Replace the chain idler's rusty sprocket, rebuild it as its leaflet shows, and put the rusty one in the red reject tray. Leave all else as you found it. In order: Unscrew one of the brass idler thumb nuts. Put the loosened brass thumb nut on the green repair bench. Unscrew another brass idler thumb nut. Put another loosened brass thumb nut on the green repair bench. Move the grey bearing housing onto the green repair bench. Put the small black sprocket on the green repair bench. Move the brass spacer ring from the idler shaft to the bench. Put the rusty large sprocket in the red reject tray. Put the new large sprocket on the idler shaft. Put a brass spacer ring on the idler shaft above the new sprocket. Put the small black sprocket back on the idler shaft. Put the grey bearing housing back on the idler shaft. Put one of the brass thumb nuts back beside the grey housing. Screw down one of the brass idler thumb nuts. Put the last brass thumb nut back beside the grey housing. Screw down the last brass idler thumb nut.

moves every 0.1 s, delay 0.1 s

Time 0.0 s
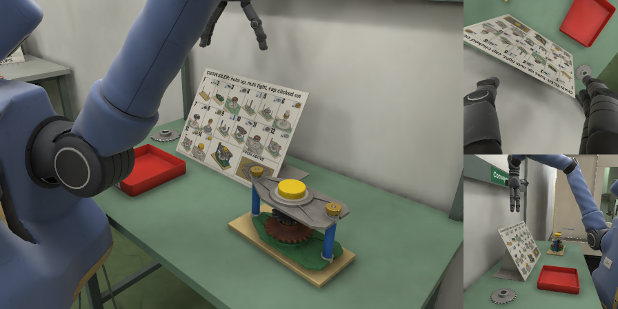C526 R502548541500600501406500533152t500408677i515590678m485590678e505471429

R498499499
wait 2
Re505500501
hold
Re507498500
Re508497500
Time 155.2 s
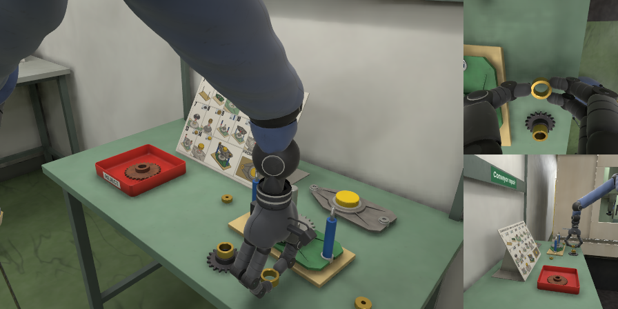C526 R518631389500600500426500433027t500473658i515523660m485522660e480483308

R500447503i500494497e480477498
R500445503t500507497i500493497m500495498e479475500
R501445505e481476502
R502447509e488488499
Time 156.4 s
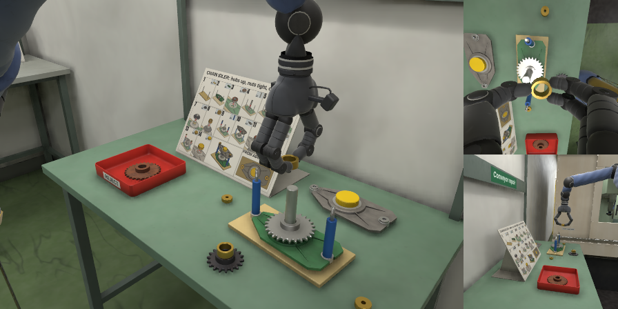C526 R529585417500600499426499433026t500474658i515523660m485522660e480468321

R506516521
R503520512
R501522505
R500521501
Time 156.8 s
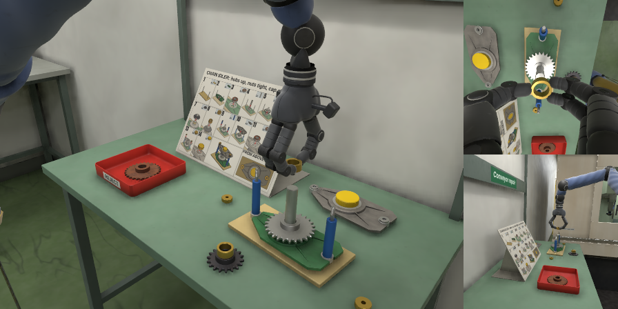C526 R532593425500600499426500433026t500474658i515523660m485522660e490472330

R500519499
R499513499
R499505499
hold
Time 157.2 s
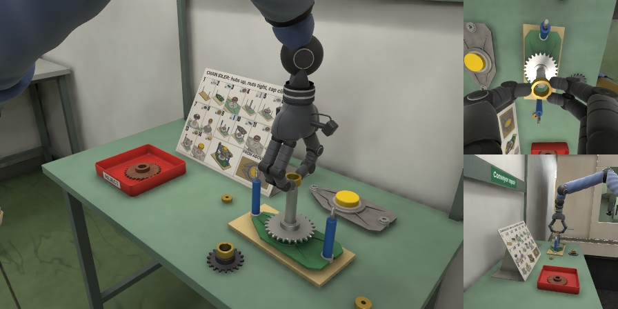C526 R533601425500600500426500433026t500474658i515523660m485522660e493475331

hold
hold
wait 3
R498498500
R498498499
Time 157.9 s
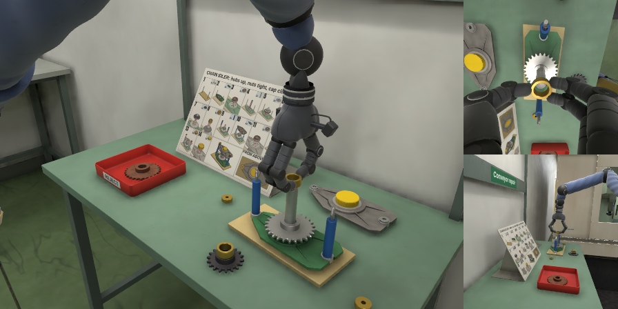C526 R533601425500600500426500433026t500474658i515523660m485522660e493475331

hold
Rt500506498i500492496
hold
hold
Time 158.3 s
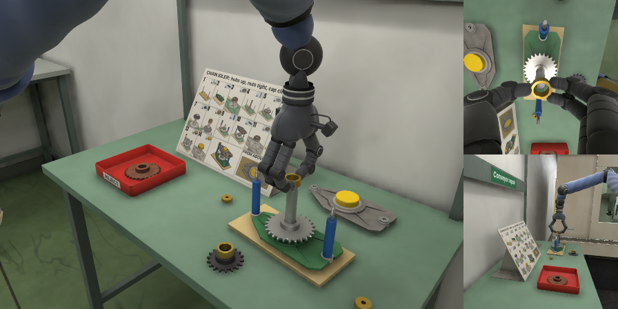C526 R532601425500600500426500433026t500474658i515523660m485522660e493475331

R499500501
R500501501
R499502501
R498503500
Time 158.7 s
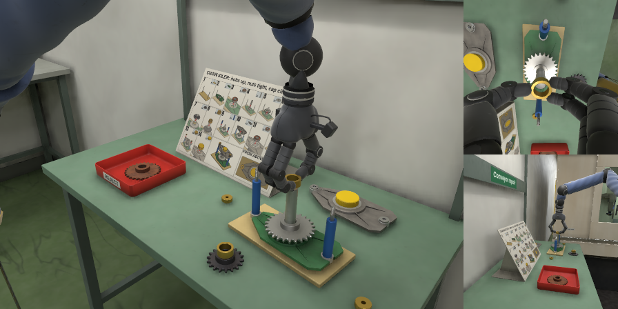C526 R533601425500600500426500433026t500474658i515523660m485521660e493475331

R499503500
R500502500
R499502500
R499503500
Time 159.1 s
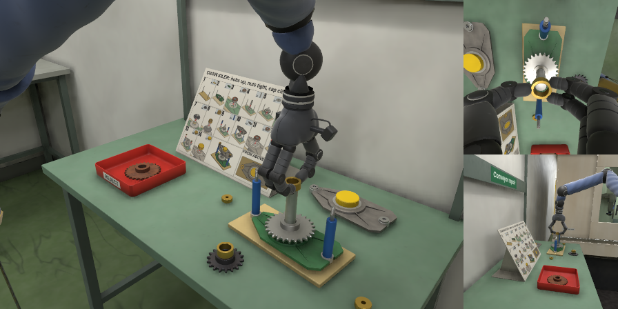C526 R533603425500600500426500433026t500474658i515523660m485521660e494476331

hold
hold
hold
R498507500e506509501
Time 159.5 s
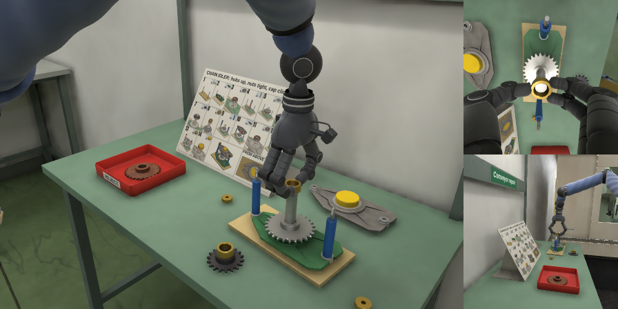C526 R533604425500600500426500433026t500474658i515523660m485521660e494477331

R499516500
R499523500
R499525500
R498526500
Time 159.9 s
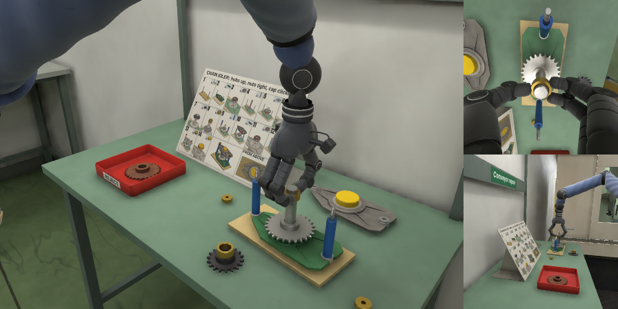C526 R533611425500600500426500433026t500474658i515523660m485521660e497480332

R498525500
R498521500
R498514499
R498506500
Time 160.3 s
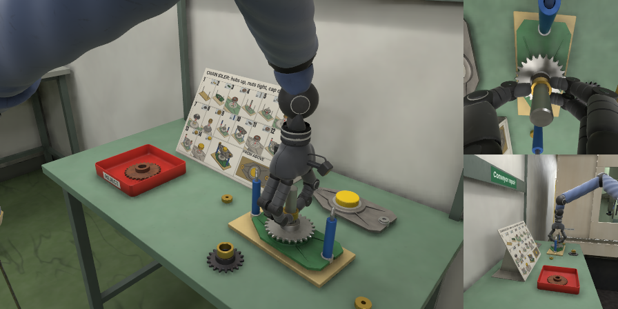C526 R532622425500600500426500433026t500473658i515523660m485521660e501484335

hold
hold
R499499500t500504499i500495497m500497498
R499500500t500501499i500498499m500499499
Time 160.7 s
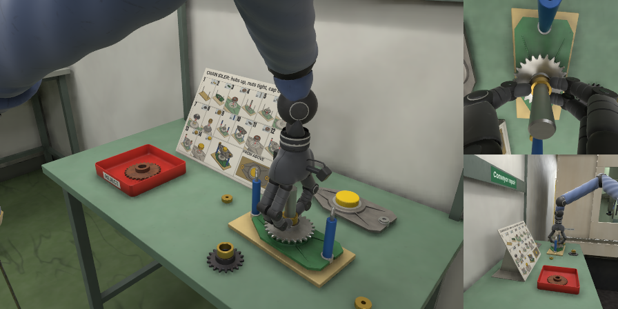C526 R532624425500600500426500433026t500473658i515523660m485521660e501485335

R498499500t500499500i500501500m500501500
R498496500t500498499i500502500m500502500
R499488500t500497500i500504500m500504500e499501497
R499478500t500496500i500504500m500505500
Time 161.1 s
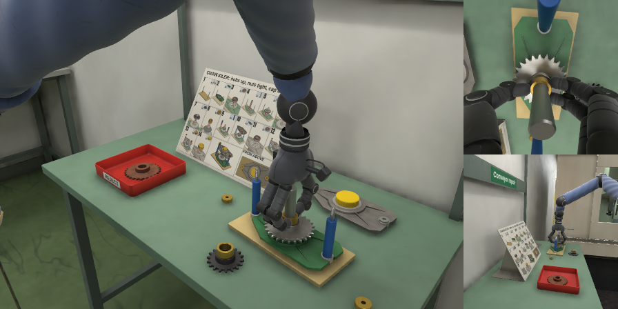C526 R532624425500600500426500433029t500471659i515524660m485522660e501485335

R499466500t500493500i500509500m500511500
R499457500t500495500i500507500
R499450500m500506500
R499448500e486484494
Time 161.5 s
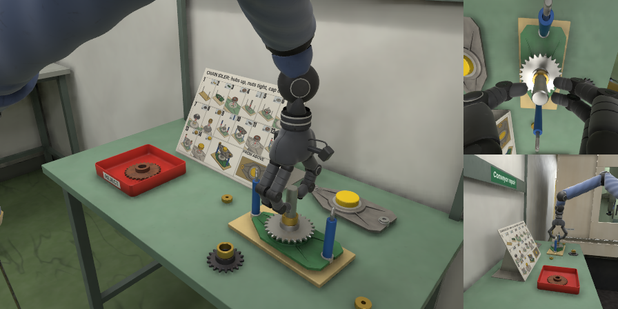C526 R532611425501600500426501433044t500465658i515532660m485532660e496480332

R497452499500502501500
R494458498500505501500
R490473497500509501500
R487489495500513500500
